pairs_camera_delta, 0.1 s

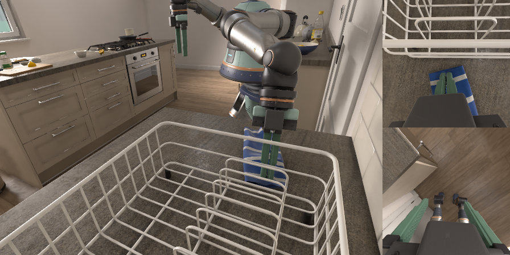R -39 -318 909, 5 88 47, -30 -43 85, 80. L 158 96 451, -7 98 16, -93 -12 35, 2. Camera 1236, -5 -88 -47

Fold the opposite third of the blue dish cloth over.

L: position x=+7 y=+1 z=-7 rotation rx=-1.6 ry=-4.8 rz=-2.2 grip=-2
